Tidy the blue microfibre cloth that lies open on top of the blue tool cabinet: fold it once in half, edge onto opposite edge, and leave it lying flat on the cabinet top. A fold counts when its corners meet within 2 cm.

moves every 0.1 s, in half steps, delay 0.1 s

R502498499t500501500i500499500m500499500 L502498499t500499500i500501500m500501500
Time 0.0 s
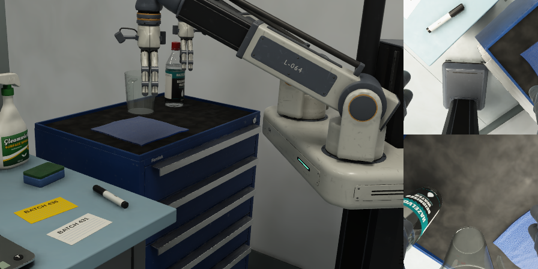C517 R488572698501600500515499401126t500425646i512574647m488574647e505520683 L467563564501600500485500599126t500575645i512426647m488426647e489513557

R501498494500506500500t500509500i500491500m500491500 L500498503500506500500t500491500i500509500m500509500
R498498488500514500500t500512500i500488500m500488500 L498500510500514500500t500488500i500512500m500512500
R496500483500524500500t500511500i500489500m500489500 L492502519501524502500t500489500i500511500m500511500
R492502478500532500500t500508499i500490499m500490499 L487506526500532503500t500492500i500511500m500511500
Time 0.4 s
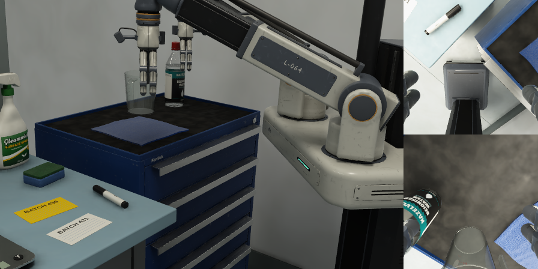C517 R488572696501600500506500400109t500436646i512562647m488562647e505520681 L466563566501600500494500600109t500564646i512438647m488438647e488513559

R491504473500538500500t500506500i500489500m500489500 L485506530500538503500t500493500i500511500m500511500
R493504472498540501500t500506500i500489500m500489500 L487508531498540501500t500494500i500511500m500511500
R493504472500540503500t500506500i500488500m500488500 L487508531500540500500t500494500i500511500m500511500
R491504473500540503500t500507500i500489500m500489500 L487508531501540502500t500494500i500511500m500511500
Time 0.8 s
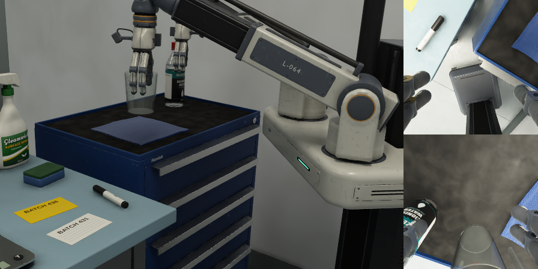C517 R486573691500600499479499402088t500444646i512549647m488549647e504521677 L463565573500600499521501598088t500556646i512450647m488450647e485514565

R491504473500538500500t500508500i500489500m500489500 L487506531501538502500t500493500i500511500m500511500
R494504474500538500500t500508500i500488500m500488500 L487508531500538503500t500492500i500511500m500511500
R493504472500540500500t500509500i500489500m500489500 L487510531500540503500t500491500i500511500m500511500
R493504472498540501500t500509500i500495500m500495500 L485510530500540503500t500491500i500505500m500505500
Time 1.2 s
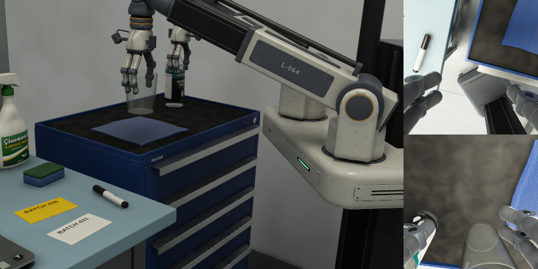C517 R484575686500600500453500412065t500453646i512536647m488536647e503522672 L460568579499600500548501588067t500547646i512463647m488463647e483516570

R491504473498540501500t500509500i500496500m500496500 L485508530501540502500t500491500i500505500m500505500
R491506473498540501500t500511500 L485510530501538502500t500491500
R491506473500540500500t500503499i500495499m500495499 L488510530501538502500t500497499i500505499m500505499
R494506474500538500500t500514497i500487497m500487497 L488510530500540503500t500486497i500513497m500513497
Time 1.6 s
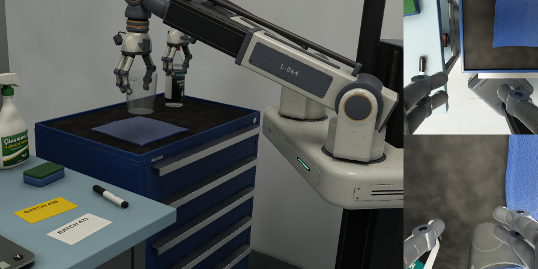C517 R482576681500600499430499429051t500464646i512532647m488532647e501524668 L457570586498600501570501572052t500537646i512468647m488468647e480518575

R494506474500538500500t500504499i500498499m500498499 L487510528500540503500t500497499i500502499m500502499
R491506473498540501500t500501501i500504501m500504501 L485512530500540503500t500487498i500507499m500507499
R491506473498540501500 L485512530501538502500t500502501i500494501m500494501
R493506475498540501500t500498501i500504501m500504501 L488512530501538502500
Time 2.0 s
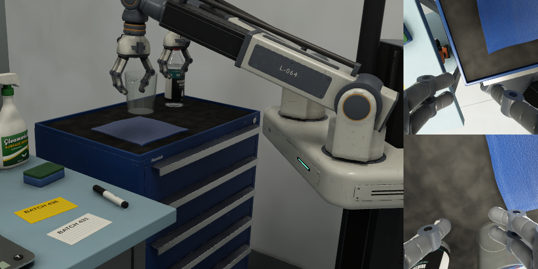C517 R480578676499600499413499451046t500467646i512531647m488531647e500526664 L453573592497600501587502549036t500528644i512474645m488474645e477520581

R494508474500538500500 L487512528500540503500
R494508474500538500500 L487512528500540503500i500497501m500497501
R493508475500540500500 L487514528498540501500
R493508475498540501500 L488514530500540500500
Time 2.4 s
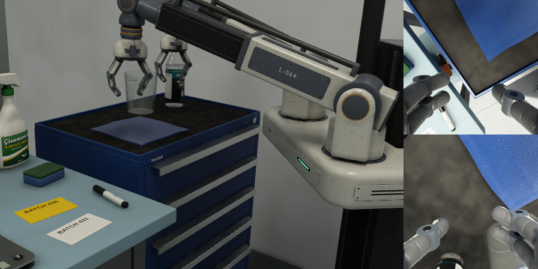C517 R478580671499600500403499477048t500467646i512532647m488531647e499527659 L450576598496600502597503523047t500532645i512468647m488468647e474522586

R493508475500540503500 L488514530501540502500
R493510472501538502500 L487514528501538502500
R494510474500540500500 L487516526500538503500
R493510475498540501500 L489516527500538503500
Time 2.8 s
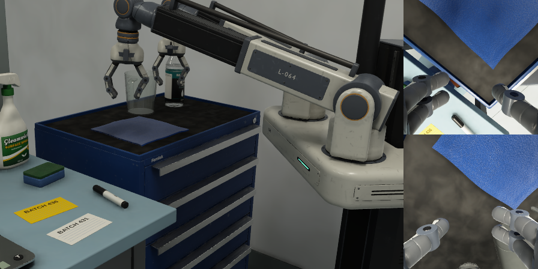C517 R477583666499600501400499504048t500467646i512532647m488531647e499530655 L447580604496600503600504496047t500532645i512468647m488468647e471525591

R493510475498540501500 L489516527500540503500
R493510475500538500500 L489516527501540502500
R494510477500538500500 L487518526501540502500
R494512477500540500500 L489520524501538502500
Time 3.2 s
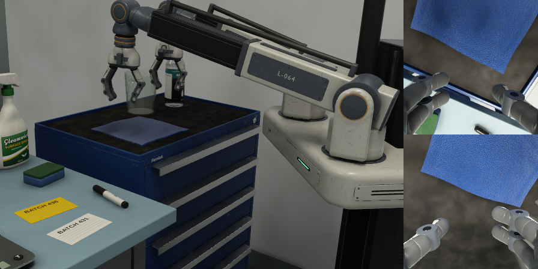C517 R475586661499600501405499532048t500467646i512532647m488532647e497532651 L444584610496600505595505468047t500532645i512468647m488468647e468528595

R494514477498540501500 L489522524500538503500
R494514477498540501500 L489522524500538503500
R495512481498534501500 L491518520500534503500
R497508487500526500500 L496514514500526500500
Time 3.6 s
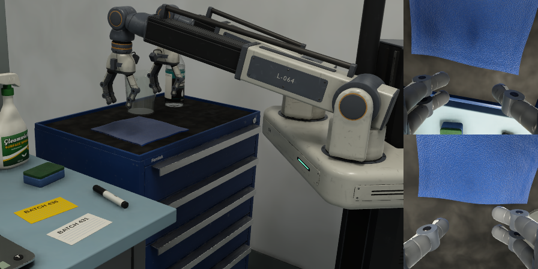C517 R473589657499600501417499556048t500467646i512532647m488532647e496534648 L442588615496600505583506444047t500532645i512468647m488468647e466533599

R500504490500514500500 L498508507500516500500
hold
hold
R503496500501500502500
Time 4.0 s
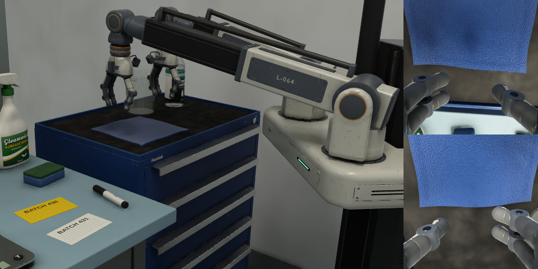C517 R473590656499600501421499561048t500467646i512532647m488532647e496535647 L441590616497600506579506439047t500532645i512468647m488468647e465534600

hold
hold
hold
L504496499
R503496497 L506494498
